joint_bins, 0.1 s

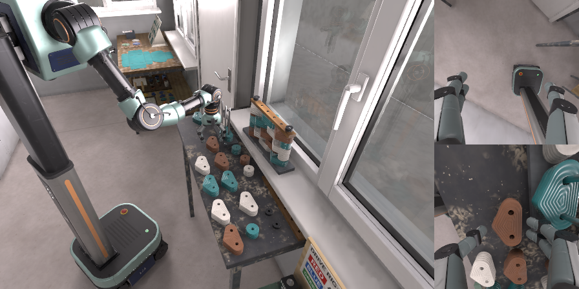R joints 5 28 84 28 -89 37, 439 -421 49, 0 0 -100, 77 -64 0, 67, tips 0 -43 145, 12 42 147, -12 42 147. L joints 5 23 112 25 -115 99, 424 327 176, 0 0 -100, 0 -100 0, 126, tips 0 75 145, 12 -74 147, -12 -74 147. Torso joints 943. Base. Camera -295 -1039 782, 61 49 -62, 62 -78 0

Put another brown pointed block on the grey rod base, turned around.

128 128 127 128 129 128 131 128 131 128 128 127 128 128 127 128 128 128 128 128 128 128 255 128 128 128 128 128 128 128 128 128 128 128 128 128
